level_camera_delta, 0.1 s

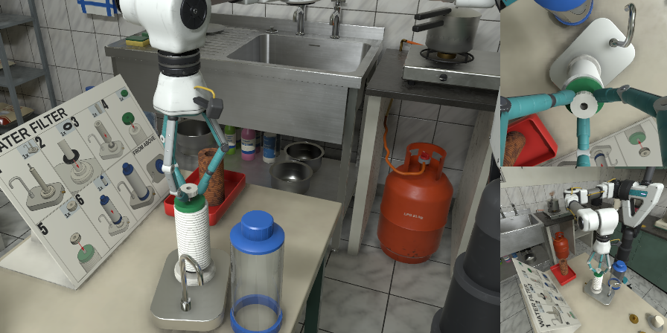R -100 410 646, 0 100 1, -98 0 -19, 23, tips 0 -17 199, 16 9 199, -16 9 199. Camera 618, 0 49 87, 100 0 0

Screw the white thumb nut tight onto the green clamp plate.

R500502499500500500485t500517495i481486492m517487493
